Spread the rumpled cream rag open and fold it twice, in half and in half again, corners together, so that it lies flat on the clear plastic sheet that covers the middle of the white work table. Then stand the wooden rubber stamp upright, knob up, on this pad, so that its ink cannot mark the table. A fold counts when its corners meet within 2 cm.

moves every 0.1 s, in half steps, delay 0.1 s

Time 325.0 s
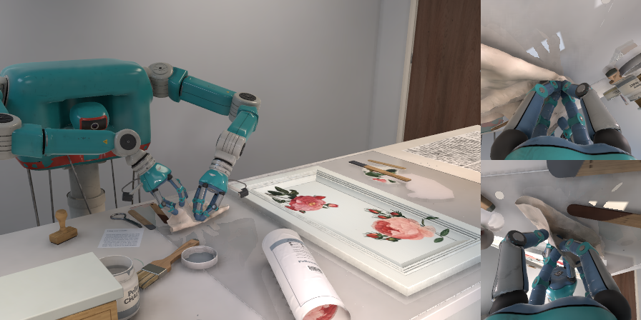C518 R463634551562578501522482596062t500468623i506500623m500544623r493500622e362581527 L477643551463578450583505445000t500507624i506500624m500493625r494500627e507590648

hold
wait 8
Rm500509500
hold
Rm500509500
Rm500508499
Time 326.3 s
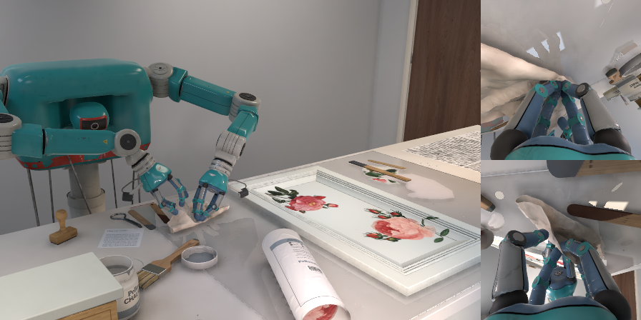C518 R463634551562578501522482596068t500468623i506500623m500549623r493500622e362581527 L477643551463578450583505445000t500507624i506500624m500493625r494500627e507590648

Rm500506500
Rm500505500
hold
Rm500503500
Rm500503500
Rm500503500
Rm500503500
Rm500503500
hold
Rm500502500
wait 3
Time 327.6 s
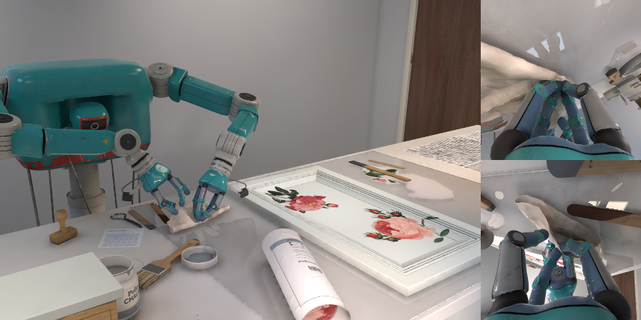C518 R463634551562578501522482596081t500468623i506500623m500562623r493500622e362581527 L477643551463578450583505445000t500507624i506500624m500493625r494500627e507590648

L500494500
L500492500
L502490501
L500488503
L500486503
L500488500
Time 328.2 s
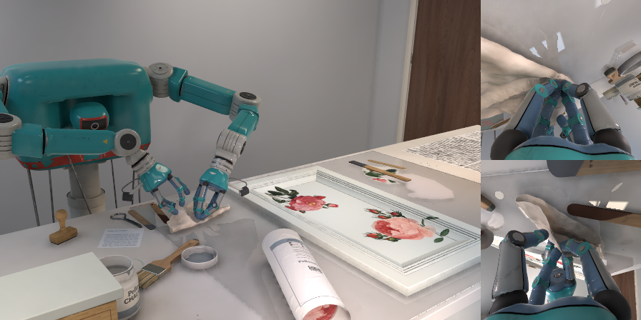C518 R463634551562578501522482596081t500468623i506500623m500562623r493500622e362581527 L478642551463578450583505445000t500507624i506500625m500493625r494500627e507589649

L500490500
L500490503
Lr512500490
hold
Lr512500491
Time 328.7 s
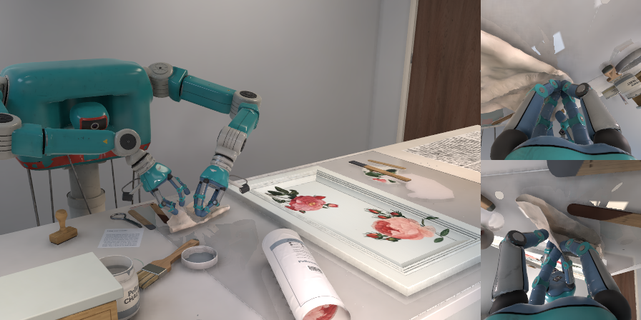C518 R463634551562578501522482596081t500468623i506500623m500562623r493500622e362581527 L478640551463578450583505445000t500507624i506500625m500493625r494500626e507588649

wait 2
L499494502
L500492503
L503488503
L503486503
L502486504
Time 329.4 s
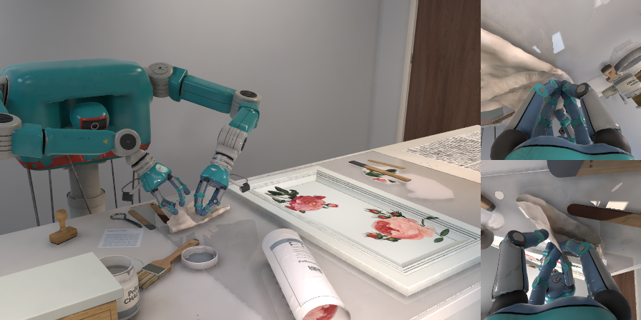C518 R463634551562578501522482596081t500468623i506500623m500562623r493500622e362581527 L478639552463578450584505445000t500507624i506500625m500493625r494500625e508588649

L502486504
R499498502 L504484501
L503482500
R499500504 L503480497504500498500
R499502504 L503478497505500497500
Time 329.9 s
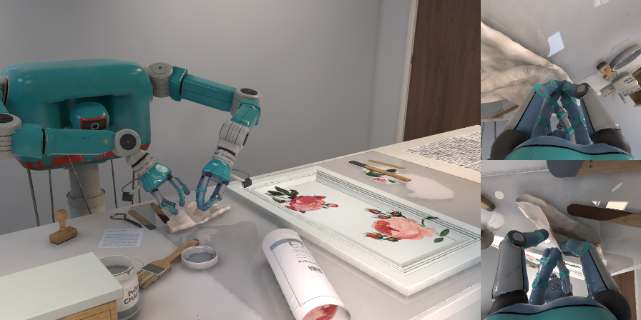C518 R463634551562578501522482596081t500468623i506500623m500562623r493500622e362581527 L480635552463578450583505445000t500507624i506500625m500493625r494500625e508586650

R496502505 L504480495505500497500
R496502505 L504482495505500497500
R499502504 L504480495507500495500
R499502504 L505480494507500495500
R498502506 L505480491504500495500
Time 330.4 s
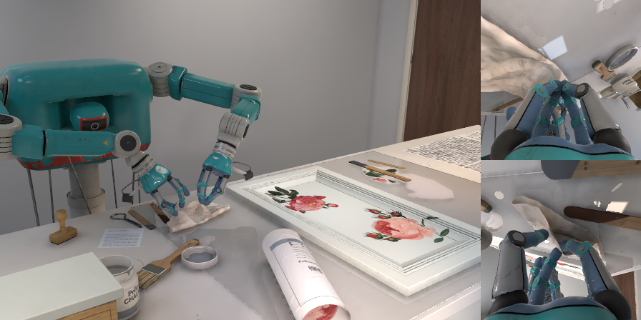C518 R463636552562578501522482596081t500468623i506500623m500562623r493500622e362582528 L481631550466582455584505445000t500507624i506500625m500493625r494500625e508582646

R498502506 L505480491504500495500
L506480492504500495500
R497500503 L505484494505500497500
L502486494
R499500504 L502488494503500497500
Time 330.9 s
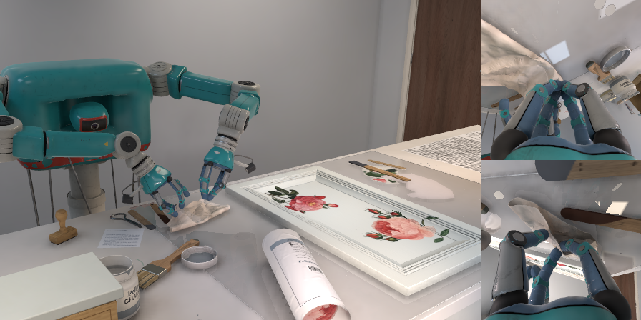C518 R462637553562578501522482596081t500468623i506500623m500562623r493500622e362583528 L483626548469586459584504446000t500507624i506500625m500493625r494500625e507578642

R500498503
hold
hold
hold
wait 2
Ri502500500r498500500
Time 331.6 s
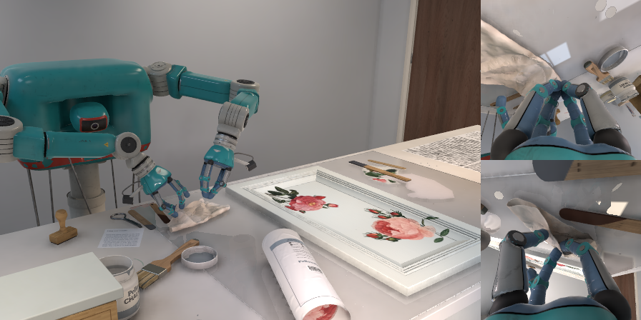C518 R462637553562578501522482596081t500468623i506500623m500562623r493500622e362583528 L483625547470586460584504446000t500507624i506500625m500493625r494500625e506577640

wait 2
Ri502500500r498500500
hold
Ri502500500r498500500
hold
Ri502500500r498500500
hold
Ri502500500r498500500
hold
Ri502500500r498500500
hold
Ri502500500r498500500
R496496502
R493496502i502500500r498500500
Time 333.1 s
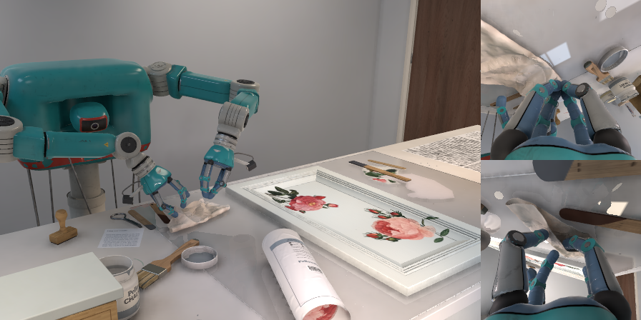C518 R462637553562578501522482596081t500468623i513500622m500562623r487500622e362583528 L483625547470586460584504446000t500507624i506500625m500493625r494500625e506577640

R493498502
R492496504i502500500r498500500
R490496502
R490494502i502500500r498500500
R490494502
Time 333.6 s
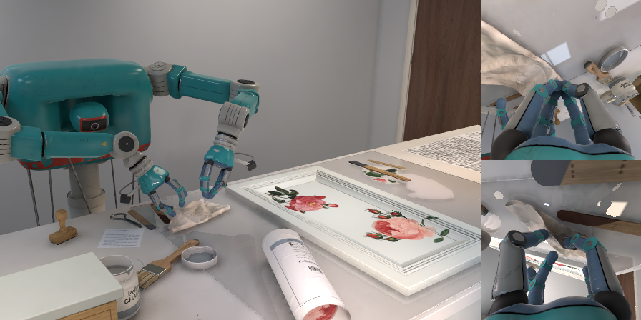C518 R461637553562578501522482596081t500468623i515500622m500562623r485500622e361583527 L483625547470586460584504446000t500507624i506500625m500493625r494500625e506577640

R490494502i502500500r498500500
R489494501
R489492501i502500500r498500500
R489492501
R492490501i502500500r498500500
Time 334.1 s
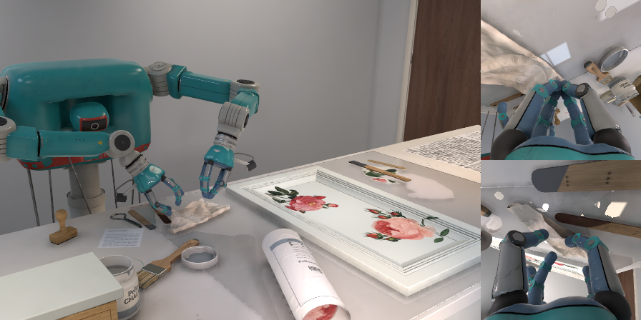C518 R458636553562578501522482596081t500468623i517500622m500562623r482500622e359583526 L483625547470586460584504446000t500507624i506500625m500493625r494500625e506577640

R493490502
R493490502i502500500r498500500
R494490501r498500500
R494490501i502500500r498500500
Ri502500500r498500500
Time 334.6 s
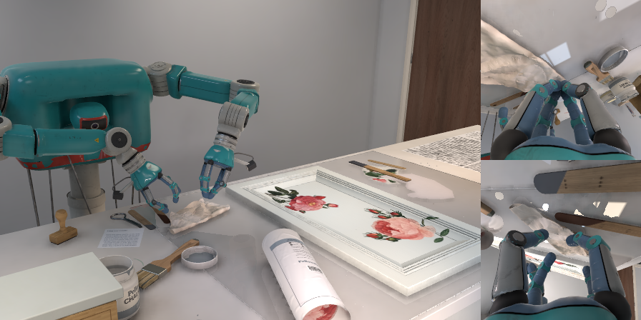C518 R456634553562578501522482596081t500468623i520500622m500562623r480500622e357582525 L483625547470586460584504446000t500507624i506500625m500493625r494500625e506577640

Ri502500500r497500500
Ri502500500
Ri503500500r497500500
R499496502t500493500i517500501m500476500r484500501 L499496502500502500500
R494492501t500490500i519500501m500479500r482500501 L497496500501506498500
R490488500 L494498498501512496500
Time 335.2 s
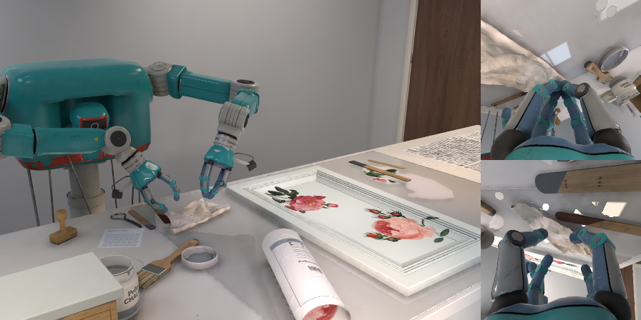C518 R456633553562578501522482596074t500465623i530500623m500552624r470500623e357581524 L483625547470587460583504445000t500507624i506500625m500493625r494500625e506577640

R488484498 L490498497501516493500
R487482497 L488498495504518493500
R483482496r498500500 L490498497504522493500
R480480496i501500500 L487498494502524491500
R477478496 L485498493502526488500
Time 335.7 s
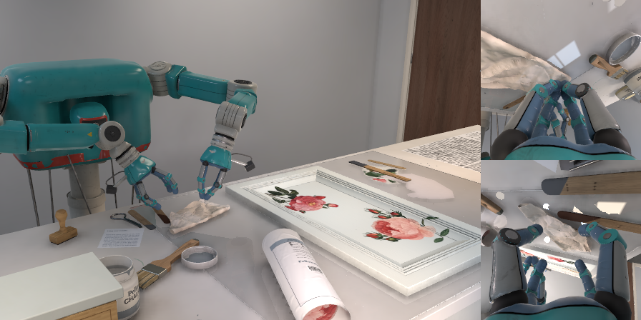C518 R452629552562578501522482596070t500458623i541500623m500542623r459500623e354579522 L481626546469589468572500431000t500507624i506500625m500493625r494500625e504577636

R475478495 L484498494502528488500
R473480495500504500500 L484498494503528490500
R471480497499506502500 L484500492505530488500
R470478493499508502500e479480491 L484500492503532487500
R465478492499510502500 L482500493503532487500
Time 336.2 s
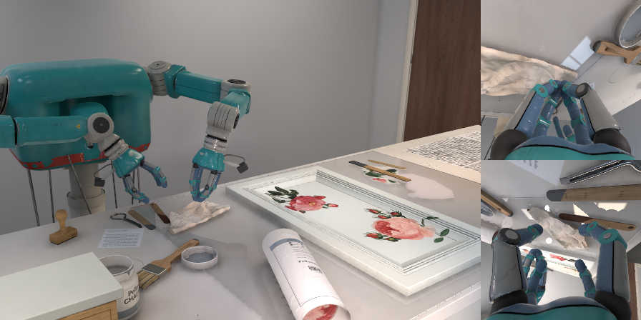C518 R445624551562579498525482595070t500458623i541500623m500542623r458500623e348576520 L477626543471593479550496414000t500507624i506500625m500493625r494500625e499575628

R462478492500510503500 L481498495504532485500
R462478492500510503500 L481498492504532485500
R461480491499510502500 L482498490505534488500
R459482490499510502500 L484498492505534488500
R458482488499510502500 L482498493503534487500
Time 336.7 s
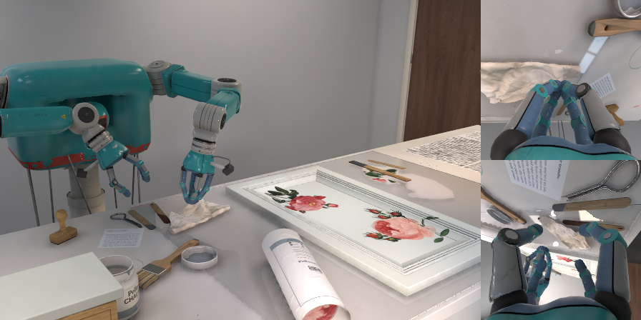C518 R435619547560580492535483592070t500458623i541500623m500542623r458500623e340571517 L472627541478597491520495402000t500507624i506500625m500493625r494500625e492573619

R458482488499510502500 L480498493503532487500
R458482488500510503500 L481500495503530487500
R458484488500510503500 L482500493503530487500
R458486488499510502500 L484498494505530488500
R459490490499508502500 L484498494503528490500
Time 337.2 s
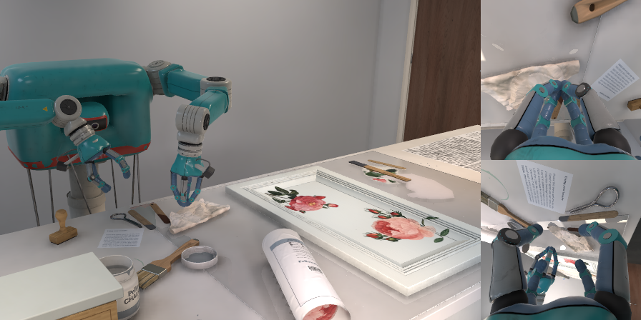C518 R423615544557581486544484588070t500458623i541500623m500542623r458500623e331568515 L468627539489599499489498401000t500507624i506500625m500493625r494500625e485571612

R461490491499508502500 L485498496503526490500
R464490491499508502500 L485498496503524490500
R466490490499506502500 L487498494502522491500
R470492493502506501500 L488498495502520491500
R473492495502506501500 L491498498501518493500
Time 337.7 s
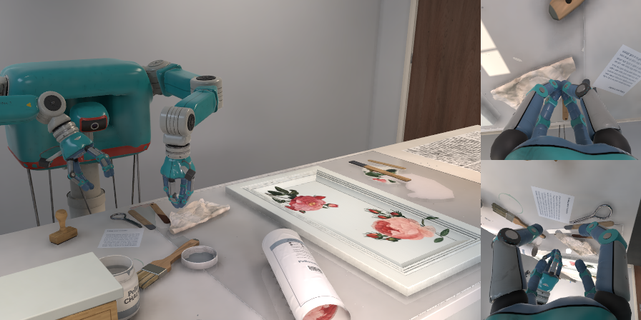C518 R413613540555581481550486585070t500458623i541500623m500542623r458500623e322565515 L464628537498600504466503406000t500507624i506500625m500493625r494500625e479569607

R477494496499504502500 L493498499501514496500
R487496497
R496496499 L497496500500502497500
L499496502
L499496502500500500500
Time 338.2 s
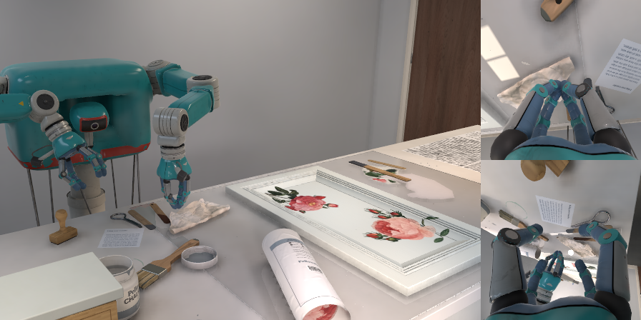C518 R409613539554582480552486584070t500458623i541500623m500542623r458500623e317564515 L463628536502600505458505409000t500507624i506500625m500493625r494500625e476569605

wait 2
Lt500491496i493500497m500511494r508500496
Lt500502501i502500500m500501499r498500500
Lt500524506i537500506m500477505r467500505
Lt500547504i571500496m500452504r434500498
Lt500557498i575500488m500440498r423500487
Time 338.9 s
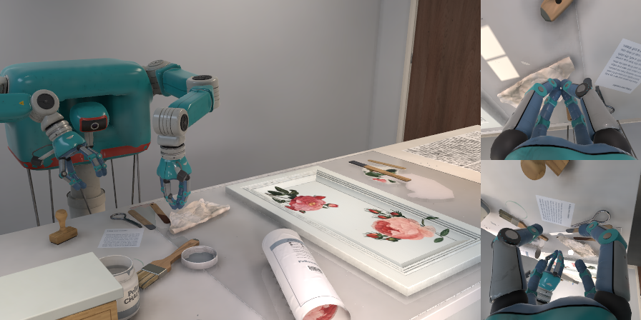C518 R409612539554582480552486584070t500458623i541500623m500542623r458500623e317564515 L463628537502600505458505409009t500512627i513500627m500490626r487500627e476569605

Lt500542494i559500479r438500479
Lt500523494i529500484m500473493r470500485
Lt500510496i514500490r487500491
Li507500494m500494498r494500495
Lt500497499m500503499r494500495
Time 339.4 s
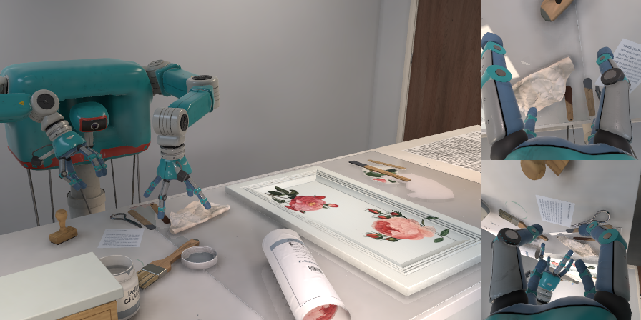C518 R409612539554582480552486584070t500458623i541500623m500542623r458500623e317564515 L463628537502600505459505409126t500571624i592500612m500430624r409500613e476569605

L497502500t500487500m500512500
L494510501t500487500
L494514501499500502500t500489500m500511500r499500499
L494516501497498500500t500494500m500511500
L493518499t500495500m500511500
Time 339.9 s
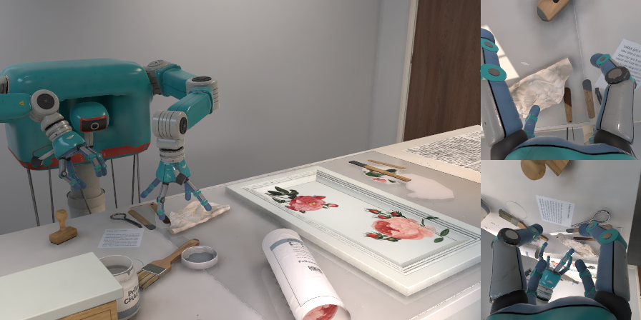C518 R409612539554582480552486584070t500458623i541500623m500542623r458500623e317564515 L463630536501600504458505409104t500559623i596500609m500441624r404500609e476570605

L491520498t500496500m500511500
L493520499499500502500t500494500m500511500
L494518501t500493500m500511500
L496516499497498500500t500492500m500512500
L496516499t500492500m500512500
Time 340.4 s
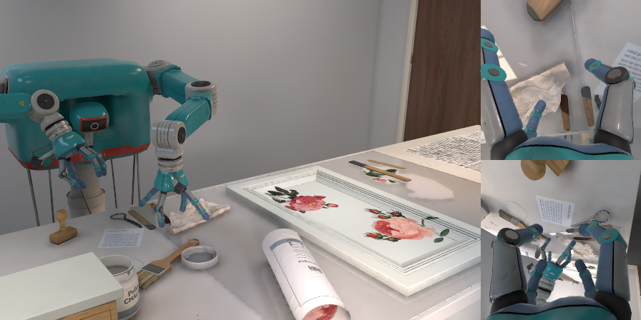C518 R409612539554582480552486584070t500458623i541500623m500542623r458500623e317564515 L461636536501600503459503409079t500550624i596500609m500457624r404500609e475574605

L497514500t500492500m500512500
L499510502t500490500m500512500
L499508502t500488500m500506500
L499506502t500488500m500505500
L499504502t500495499m500503499
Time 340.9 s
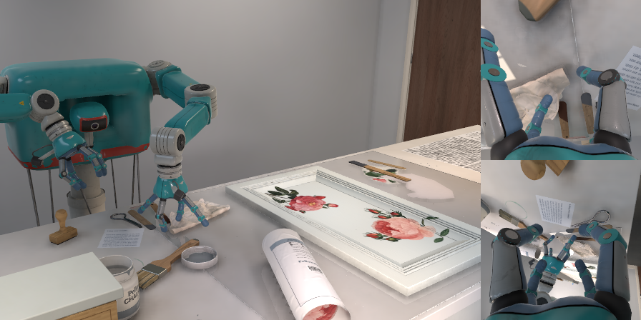C518 R409612539554582480552486584070t500458623i541500623m500542623r458500623e317564515 L461640535501600502460503408049t500536624i596500609m500473624r404500609e474576605

L499502502t500496498i498500502m500509497r502500502
Lt500496500i501500500m500501500r500500499
Lt500497500i500500501m500503499r501500500
Lt500495499i497500503m500506498r502500502
Lt500498500i500500499m500497500r497500497
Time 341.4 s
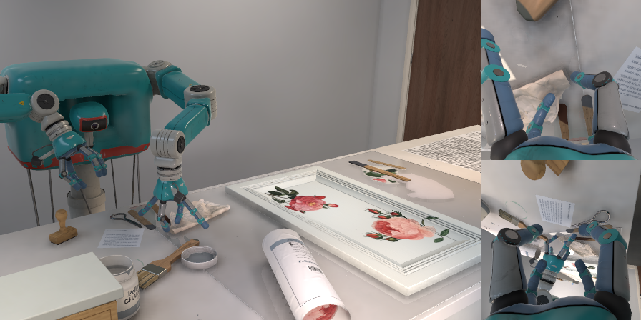C518 R409612539554582480552486584070t500458623i541500623m500542623r458500623e317564515 L461641535501600502460502408035t500527623i596500609m500478623r406500610e474576605

Li501500499m500496501r497500497
L499498502499500502500
L499500502i503500497r497500497
L500502503
L500504503497500500500r497500497
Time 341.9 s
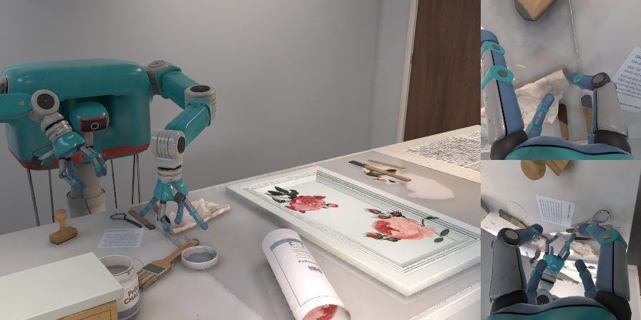C518 R409612539554582480552486584070t500458623i541500623m500542623r458500623e317564515 L461642535500600502460502408035t500525623i594500610m500476623r407500612e474577605

L500504503
L502502501496500502500
L499502502
L497502503
L499502502497500500500r495500495
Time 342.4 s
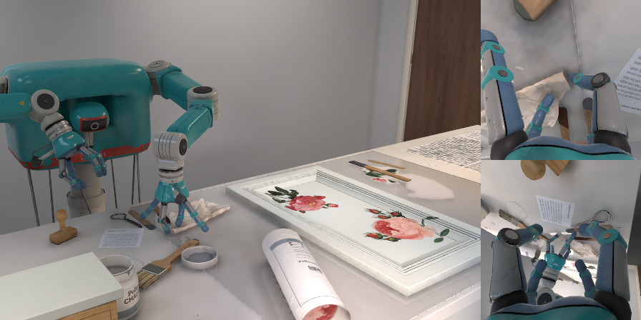C518 R409612539554582480552486584070t500458623i541500623m500542623r458500623e317564515 L461643535499600499460499408035t500525623i594500610m500476623r408500612e476578606

L499502502
Lm500499501
L499502502m500498501r497500497
Lr497500497
hold
Lt500497500i502500498m500501501
L500502503t500496500m500503501
Lt500496500
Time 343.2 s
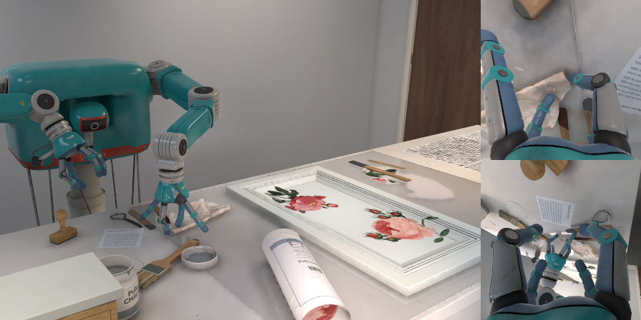C518 R409613540554582480552486584070t500458623i541500623m500542623r458500623e317564515 L461644536499600498460498408034t500524623i594500610m500477622r407500612e477578606

L499500504i502500498m500502500r497500497
L501500506t500495498i500500499m500506498r499500499
Lt500493497i497500503m500508497r502500502
L502498504i495500504r504500503
Li495500504r504500503
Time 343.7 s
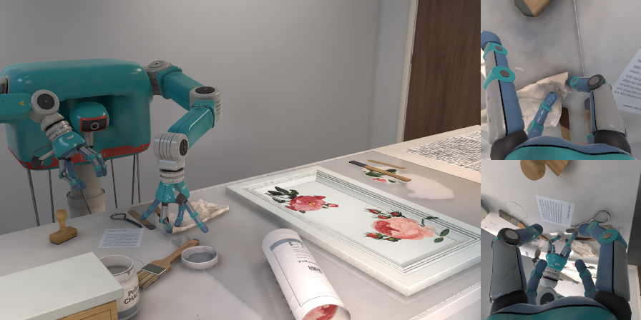C518 R409613539554582480552486584070t500458623i541500623m500542623r458500623e317564515 L461644536499600498460498408019t500517621i592500612m500484620r409500613e478578607

Lt500499500i496500503r504500503
Lt500500501m500500501r504500503
Lt500501502i499500500m500498502r502500501
Lt500500501i501500499m500499501r498500499
L500496503t500497499i501500499m500503499r498500499
